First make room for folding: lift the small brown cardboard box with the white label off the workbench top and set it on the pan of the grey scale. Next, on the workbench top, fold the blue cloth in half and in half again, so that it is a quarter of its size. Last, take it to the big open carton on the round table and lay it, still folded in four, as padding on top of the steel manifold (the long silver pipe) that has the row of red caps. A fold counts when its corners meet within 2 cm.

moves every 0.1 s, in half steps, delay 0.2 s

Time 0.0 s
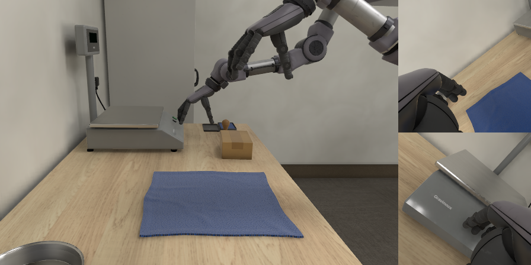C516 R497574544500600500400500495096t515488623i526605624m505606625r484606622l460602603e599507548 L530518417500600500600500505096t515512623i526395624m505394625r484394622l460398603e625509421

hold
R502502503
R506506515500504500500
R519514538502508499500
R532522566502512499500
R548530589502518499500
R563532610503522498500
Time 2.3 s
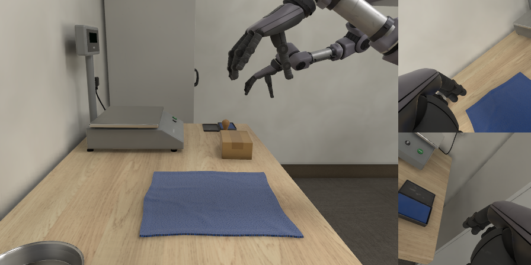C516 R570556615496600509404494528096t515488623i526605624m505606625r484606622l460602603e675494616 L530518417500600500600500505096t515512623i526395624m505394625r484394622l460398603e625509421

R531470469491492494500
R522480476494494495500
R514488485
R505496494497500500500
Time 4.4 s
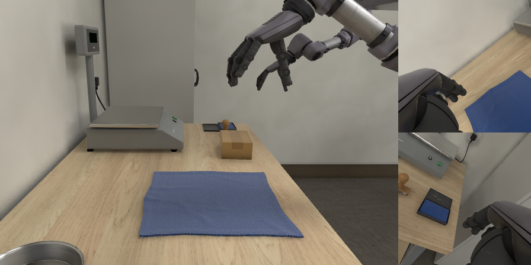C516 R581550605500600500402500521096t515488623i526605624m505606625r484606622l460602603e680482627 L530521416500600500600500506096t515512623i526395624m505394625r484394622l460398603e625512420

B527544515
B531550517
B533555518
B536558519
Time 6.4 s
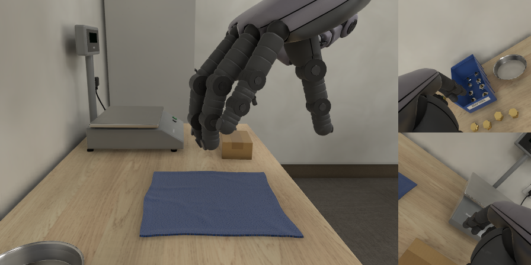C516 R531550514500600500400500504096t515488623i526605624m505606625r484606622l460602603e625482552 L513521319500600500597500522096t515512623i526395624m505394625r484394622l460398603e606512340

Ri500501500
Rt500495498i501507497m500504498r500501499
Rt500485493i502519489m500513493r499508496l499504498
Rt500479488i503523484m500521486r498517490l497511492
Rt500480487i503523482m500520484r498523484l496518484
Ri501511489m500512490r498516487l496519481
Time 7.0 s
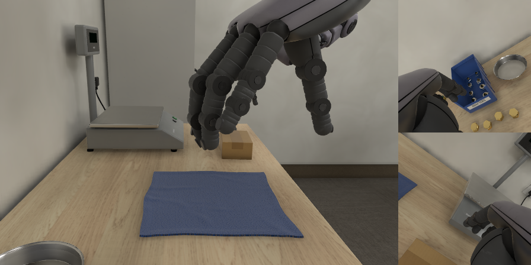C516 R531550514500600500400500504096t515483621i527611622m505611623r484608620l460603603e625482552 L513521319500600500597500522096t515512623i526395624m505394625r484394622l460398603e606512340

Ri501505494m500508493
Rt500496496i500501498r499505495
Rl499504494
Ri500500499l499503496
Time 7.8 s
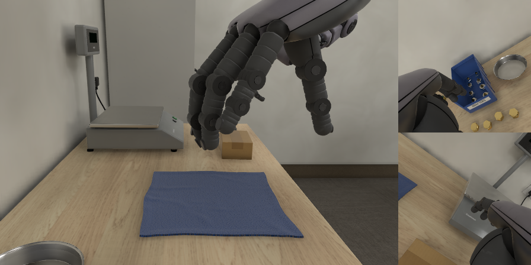C516 R531550514500600500400500504096t515463608i529632605m505634606r481633602l455624583e625482552 L513521319500600500597500522096t515512623i526395624m505394625r484394622l460398603e606512340

R510590497t500507507i499495504m500495504r501494505l501495505
R506588498500498500500t500504505i499495504m500496504r501495504l501496504
R504588499t500503503m500497503
R503584498t500506503i500497502m500499501
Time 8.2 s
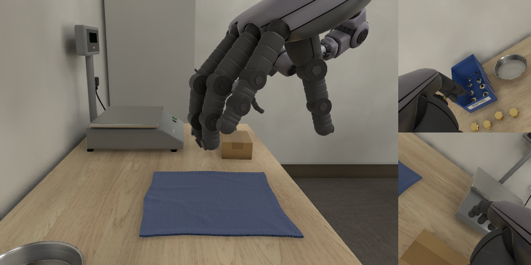C516 R532562514500600500400500503096t515468612i528624612m505625613r482624610l457618590e631492539 L513521319500600500597500522096t515512623i526395624m505394625r484394622l460398603e606512340

R503568500t500501501i500499501m500499501r500499501
R500548500t500503502i500499501m500499501
R500530500t499508504i500495502m500496501
R500522500t500499500i500499500m500499500
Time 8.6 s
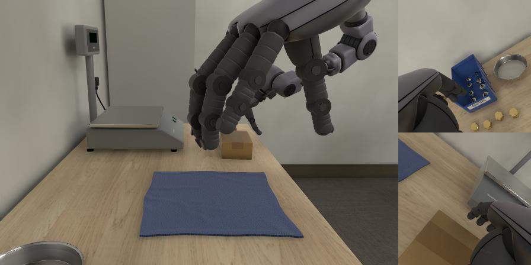C516 R533579514500600500400500502096t515473616i528621614m505623614r482622612l457616592e632501527 L513521319500600500597500522096t515512623i526395624m505394625r484394622l460398603e606512340

Rt500497498i500501499m500500501
Rt500494497i500503499m500501500
hold
hold
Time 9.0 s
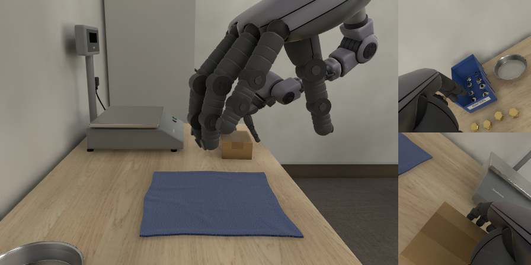C516 R532584514500600500400500502096t515474617i527619615m505621615r482621612l457616592e631503524 L513521319500600500597500522096t515512623i526395624m505394625r484394622l460398603e606512340

hold
hold
R501500502
hold
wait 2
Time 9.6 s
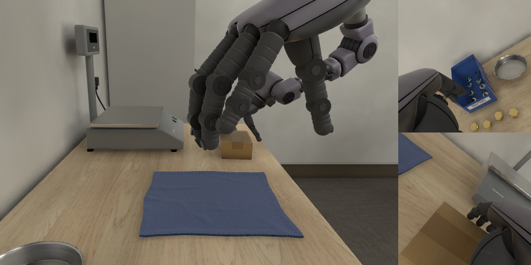C516 R533583514500600500400500502096t515472615i528621615m505621615r482621612l457616592e631503524 L513521319500600500597500522096t515512623i526395624m505394625r484394622l460398603e606512340

Rt500503501i500498501m500499501r500498502l500499501
Rt500506502i499495503m500496503r501495504l501496504
Rt500506502m500496504r501494504
Rt500505502i500497503m500495504r501494504l501496504
Rt500505502i500498502m500495503r501494504l501495504
Rt500505502i500497502m500494503r501494503l501495503
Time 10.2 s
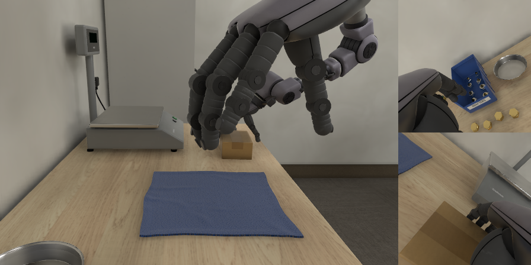C516 R533583514500600500400500502096t515477617i527617617m505618618r483617616l458613595e631503524 L513521319500600500597500522096t515512623i526395624m505394625r484394622l460398603e606512340

Ri499494503m500495503r501494503l501495503
Rt500502501m500495503r501494503l501495503
Rt500502502i500496503m500495503l501496503
Rt500502502i500502499m500495502r500501499
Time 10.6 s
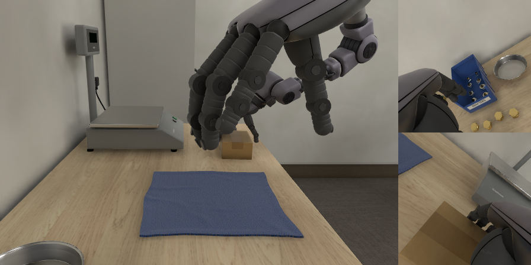C516 R533583514500600500400500502096t515482619i527613620m505612622r484610620l459607600e631503524 L513521319500600500597500522096t515512623i526395624m505394625r484394622l460398603e606512340

R503502500t500503502m500495501l501497502
Rt500505502m500499500l501497502
Rt500506502
Rt500505502m500501500l501497502
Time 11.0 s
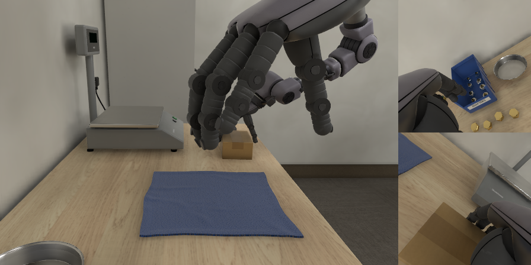C516 R532583514500600500400500502096t515484622i527613620m505607625r484609620l460603602e631503524 L513521319500600500597500522096t515512623i526395624m505394625r484394622l460398603e606512340

Rr500501500l501496502
Rt500499500l501496502
Rt500506501i500497501m500497500r500499500l500499501
Rt500506502i500496502m500497501
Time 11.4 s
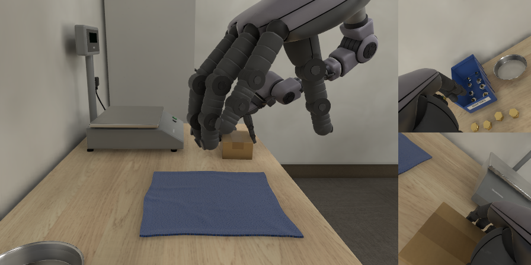C516 R533583514500600500400499502096t515489623i527614620m505608624r483610619l460602603e631503524 L513521319500600500597500522096t515512623i526395624m505394625r484394622l460398603e606512340

Rt500509502i500495502m500496501l501498501
Rr500501500
Rm500495501
Ri500499501
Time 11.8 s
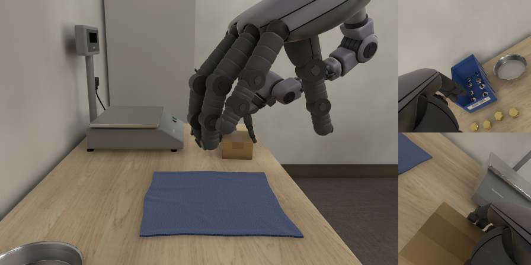C516 R533583514500600500400500502096t515488623i527611621m505608625r484609620l460602603e631503524 L513521319500600500597500522096t515512623i526395624m505394625r484394622l460398603e606512340

Rt500508503r500499500
hold
hold
hold
hold
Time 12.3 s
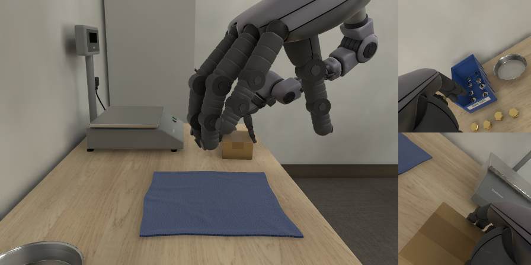C516 R533583514499600501400499502096t515490624i527611621m505608625r484609620l461601604e631503524 L513521319500600500597500522096t515512623i526395624m505394625r484394622l460398603e606512340

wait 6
R500500500500500500500
hold
hold
hold
Rt500503501m500497501r500501500l499500500
Rt500501500i500499500m500499500r500501500
Rt500499500i500501500m500501500
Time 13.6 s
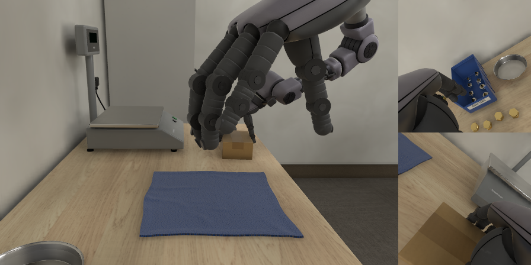C516 R533583514499600501400499502096t515490624i527611621m505608625r484610620l461601604e631503524 L513521319500600500597500522096t515512623i526395624m505394625r484394622l460398603e606512340

Ri500501499m500501499r500500499l500501500
Rt500499500i500502499m500501499r500501499
Rt500499500i500502499m500502499r500502499
Rt500496498i501505497m500504497r500505497l500502499
Rt500490494i501507495m500506496r499508495l499506496
Ri501504496m500504497r499506496l499506496
Rt500494497i500501499r500503499l499505497
R500502500i500499501r500499501
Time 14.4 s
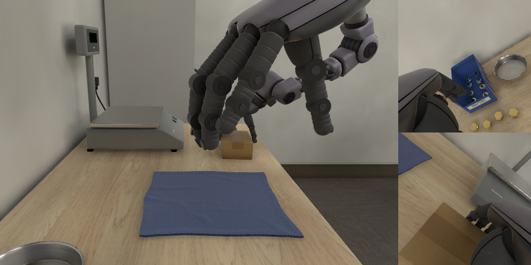C516 R533583514499600501400499502096t515485622i527616618m505612622r483615616l460604602e631503524 L513521319500600500597500522096t515512623i526395624m505394625r484394622l460398603e606512340

R500508500499500498500i500498502l499504497
R500512500498500497500i500497502r500497502l500502499
R499514498i500497502
R502510499i500497502
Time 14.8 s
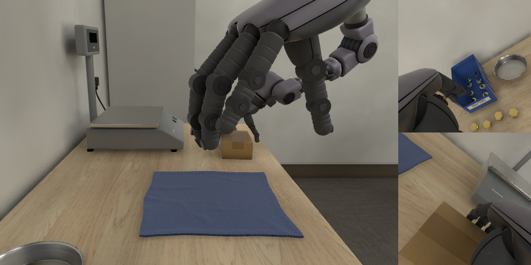C516 R533584514500600500400500502096t515479618i527617617m505614621r483617615l459609599e631503524 L513521319500600500597500522096t515512623i526395624m505394625r484394622l460398603e606512340

R502506499r500499501
Rl500502499
hold
hold
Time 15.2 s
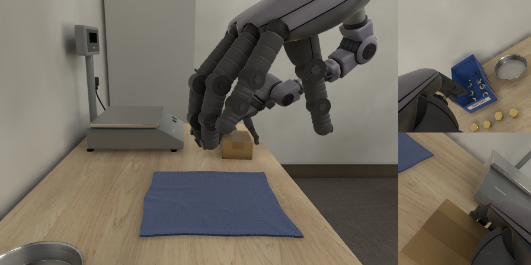C516 R533586514500600500400500502096t515479619i527615619m505614621r483615617l459609598e630504523 L513521319500600500597500522096t515512623i526395624m505394625r484394622l460398603e606512340

Rm500498502r500496502l501495503
Rt500503501i500499500m500495503r501494503l501495503
Rm500495503l500499501
Rt500503502m500494503r501495503l500502499
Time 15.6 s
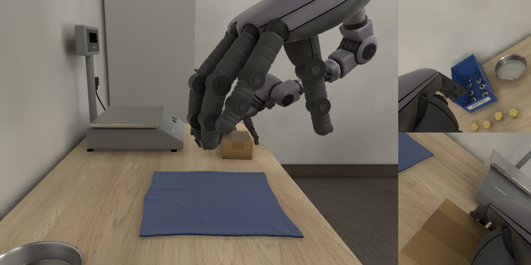C516 R533586514500600499400500502096t515479619i527615619m505613622r483613618l459608599e630504523 L513521319500600500597500522096t515512623i526395624m505394625r484394622l460398603e606512340

Rt500504502i500501499m500495502r500496502
Rt500504502m500495501r500500501
Rt500505502i500502499m500495500r500501499
Rt500503502i500502499m500501500r500501499
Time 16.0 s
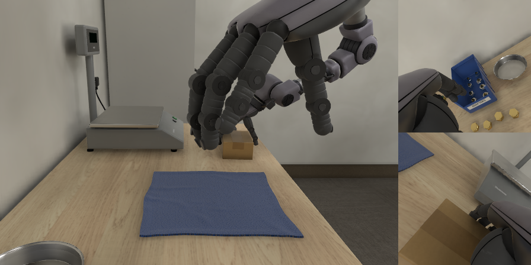C516 R533586514501600500400501502096t515484621i527614619m505607625r484608621l459609599e630504523 L513521319500600500597500522096t515512623i526395624m505394625r484394622l460398603e606512340

Ri500502499
Rt500510502i500496502m500494501r500498501l501494504
Rt501528504i499488504m500488501r500497501l501493505
Rt501543502i499480506m500484501r500494502
